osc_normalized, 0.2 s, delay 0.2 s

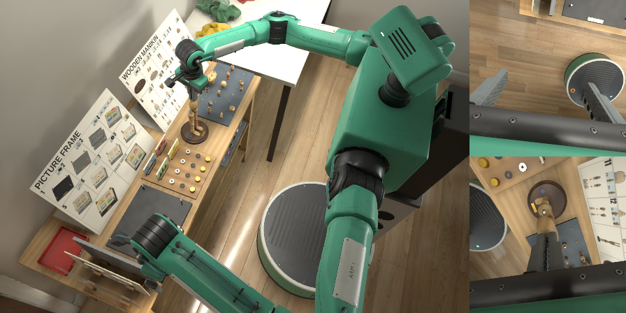R 651 -30 223, 0 0 -100, 97 -24 0, 4. L 436 565 365, 0 0 -100, 0 -100 0, 110. Base. Camera 245 717 1252, 15 -48 -86, -93 -36 4

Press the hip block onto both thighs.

[0.002, 0.001, -0.011, 0.015, -0.004, -0.005, 1.00, 0.000, -0.003, 0.001, 0.000, 0.000, 0.000, -1.00, 0.000, 0.000, 0.000]
